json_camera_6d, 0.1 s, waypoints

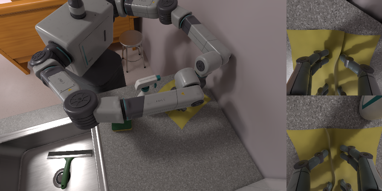R 163 51 736, 0 46 89, -66 -67 34, 29, tips 0 -24 145, 12 22 146, -12 22 146. L 256 -23 774, -1 46 89, 65 67 -34, 27, tips 0 23 145, 12 -21 146, -12 -21 146. Camera 1602, -1 -47 -88
{"right": {"position": [0.163, 0.051, 0.736], "rotation": [-0.749, 0.587, -0.307, -0.662, -0.665, 0.345], "gripper": 0.029, "thumb": [0.000, -0.024, 0.145], "index": [0.012, 0.022, 0.146], "middle": [-0.012, 0.022, 0.146]}, "left": {"position": [0.256, -0.023, 0.774], "rotation": [0.757, -0.579, 0.304, 0.654, 0.674, -0.345], "gripper": 0.027, "thumb": [0.000, 0.023, 0.145], "index": [0.012, -0.021, 0.146], "middle": [-0.012, -0.021, 0.146]}}

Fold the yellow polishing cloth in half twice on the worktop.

{"right": {"position": [0.164, 0.055, 0.738], "rotation": [-0.749, 0.585, -0.311, -0.662, -0.670, 0.336], "gripper": 0.023, "thumb": [0.000, -0.021, 0.145], "index": [0.012, 0.018, 0.147], "middle": [-0.012, 0.018, 0.147]}, "left": {"position": [0.259, -0.019, 0.777], "rotation": [0.753, -0.585, 0.302, 0.658, 0.671, -0.341], "gripper": 0.020, "thumb": [0.000, 0.019, 0.145], "index": [0.012, -0.016, 0.146], "middle": [-0.012, -0.016, 0.146]}}
